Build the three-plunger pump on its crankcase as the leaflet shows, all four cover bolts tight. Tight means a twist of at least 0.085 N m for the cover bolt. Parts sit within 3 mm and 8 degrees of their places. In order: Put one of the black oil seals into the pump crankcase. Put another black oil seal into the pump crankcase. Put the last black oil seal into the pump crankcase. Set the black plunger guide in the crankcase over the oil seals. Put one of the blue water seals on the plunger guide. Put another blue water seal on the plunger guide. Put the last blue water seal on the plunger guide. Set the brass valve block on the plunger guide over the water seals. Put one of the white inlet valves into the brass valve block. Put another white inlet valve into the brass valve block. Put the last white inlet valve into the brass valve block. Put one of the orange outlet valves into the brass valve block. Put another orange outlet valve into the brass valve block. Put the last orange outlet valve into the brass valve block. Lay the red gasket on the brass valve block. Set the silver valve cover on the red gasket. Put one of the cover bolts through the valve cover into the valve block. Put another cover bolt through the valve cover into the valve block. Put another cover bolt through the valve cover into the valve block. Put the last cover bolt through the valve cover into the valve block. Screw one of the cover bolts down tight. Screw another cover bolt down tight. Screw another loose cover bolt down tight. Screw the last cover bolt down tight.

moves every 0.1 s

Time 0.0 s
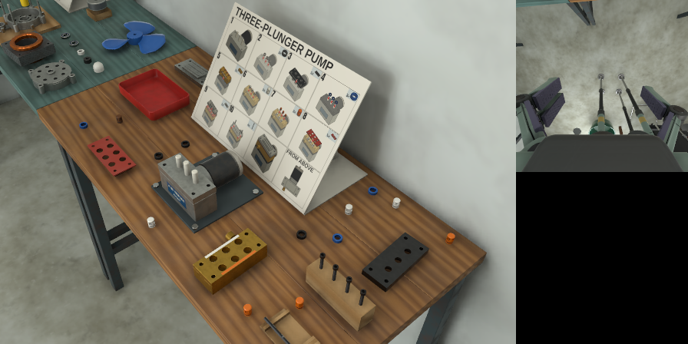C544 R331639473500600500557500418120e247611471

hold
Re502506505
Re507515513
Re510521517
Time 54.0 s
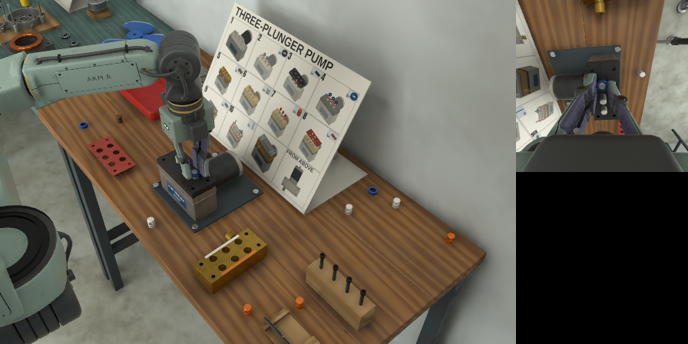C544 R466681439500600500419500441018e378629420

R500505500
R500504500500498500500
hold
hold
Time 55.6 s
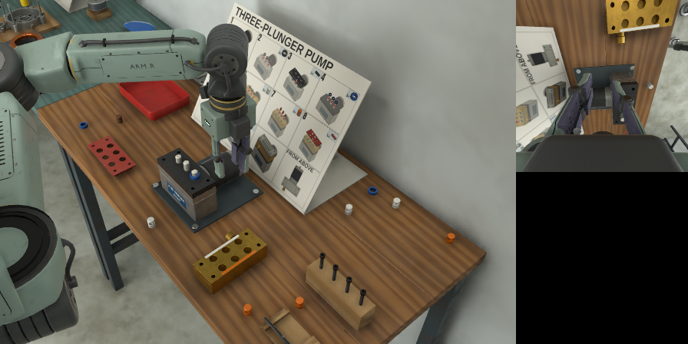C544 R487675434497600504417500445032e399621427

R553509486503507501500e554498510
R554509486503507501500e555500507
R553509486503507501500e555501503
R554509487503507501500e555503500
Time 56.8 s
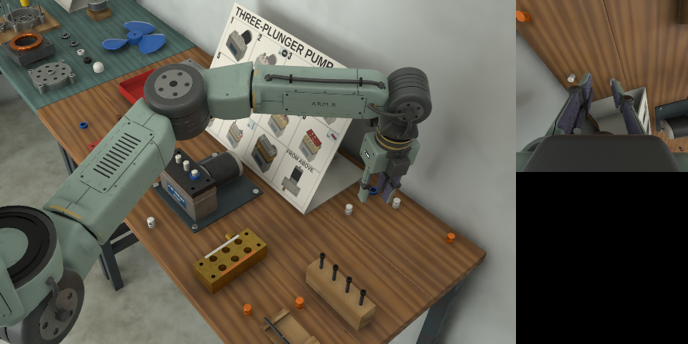C544 R556687430495599512404499472032e469630420

R517510543501506499500
R505510541501505498500
R499511532
R497511523501502499500
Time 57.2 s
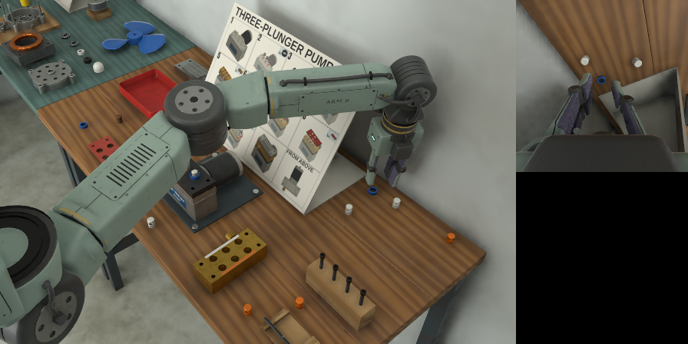C544 R560692445497599513402500479032e474635418

R498511514
R499507507
hold
hold
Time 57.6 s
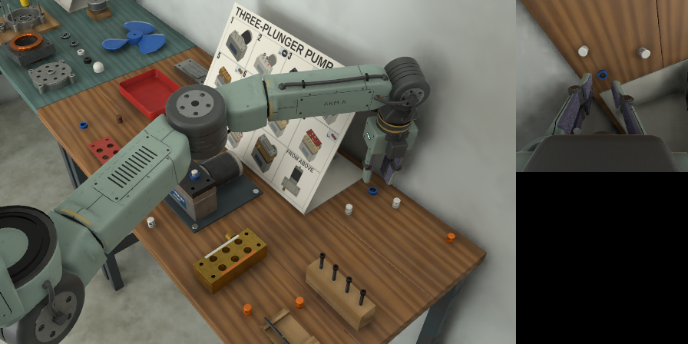C544 R560695449497599513402500480032e474637418

hold
R499509500
R499517499e498504502
R499519499
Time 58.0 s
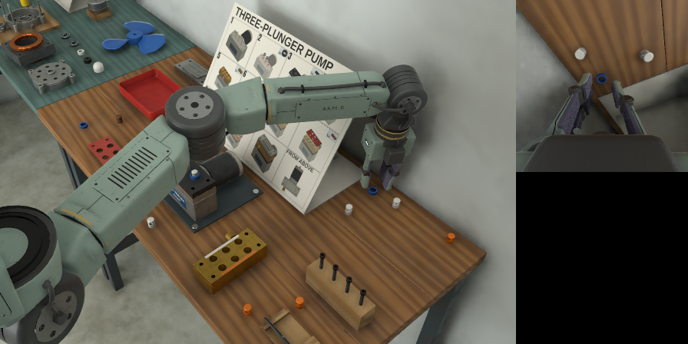C544 R559699449497599514402500480032e473638419

R500514499
R500511500
R500508500
R500506500
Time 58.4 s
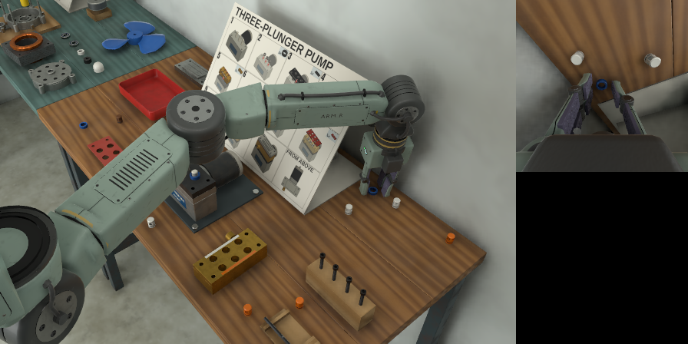C544 R559704448497599514402500480032e473640419

R500505500
hold
hold
R500502500500500500479
hold
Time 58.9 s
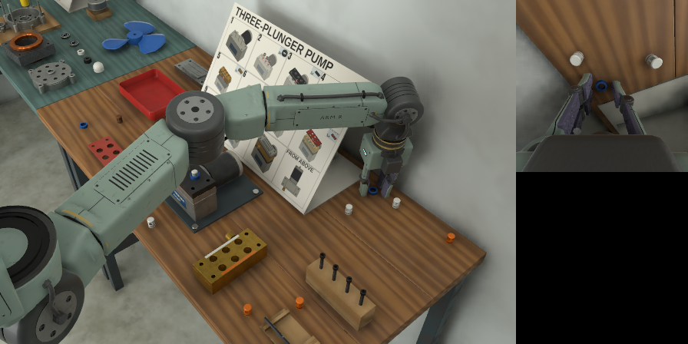C544 R559704448498599514402501480032e473641420

hold
hold
hold
hold
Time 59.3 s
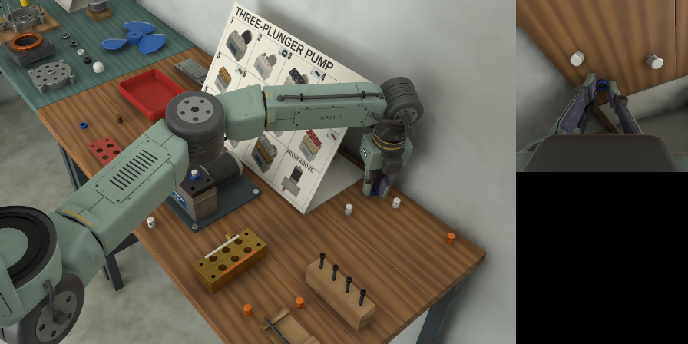C544 R559704448498599514402501480018e473641420

hold
hold
R499501500500500501490
hold
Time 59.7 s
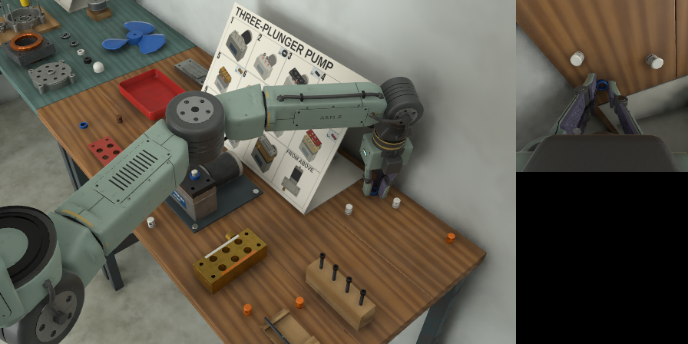C544 R559704448498599514402501480018e473641420

hold
R500501500
hold
hold
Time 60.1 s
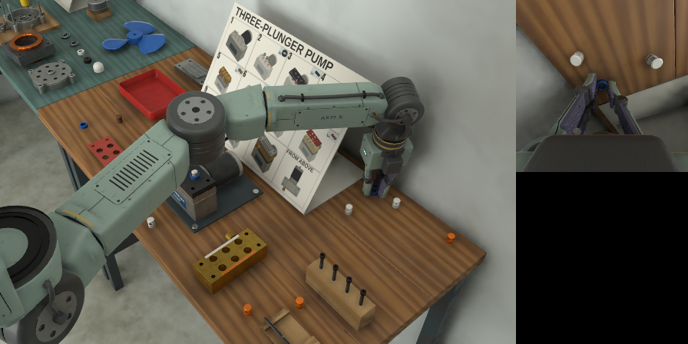C544 R559704448497599514402500480018e473641419

R500488497500499500500
R501476491500498500500
R502472475500495500500
R501478460500492500500e498482498
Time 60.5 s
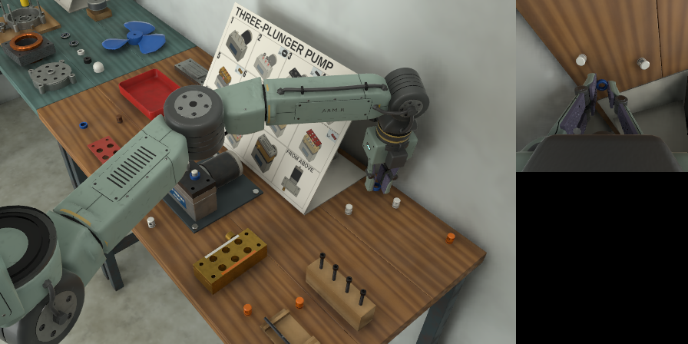C544 R560697443497599513403500476018e473637419

R489484455500491501500e487482504
R474487459500491501500e476484511
R461488471499490500500e465485516
R452489482498490500500e458485517
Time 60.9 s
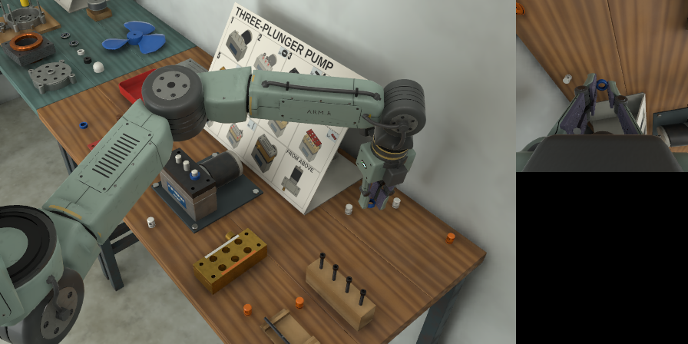C544 R550690426495599514407501463018e463630423

R446489493498490501500e453485516
R445489502499490501500
R445488508499490501500
R445488511499490501500
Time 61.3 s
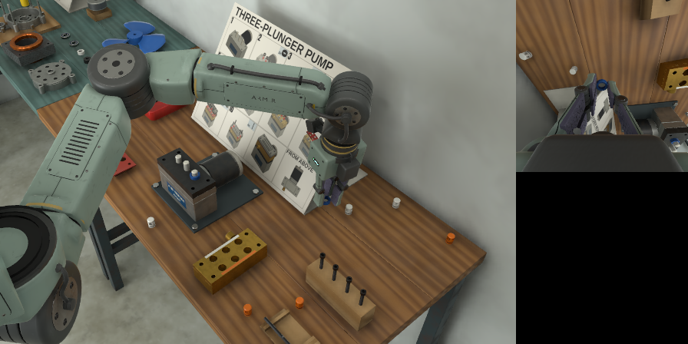C544 R527686425494599513413501450018e441624429

R445488514499490501500e449489504
R446489515499490501500e449489500
R447489516500490501500e449490497
R446489516500490501500e449493495
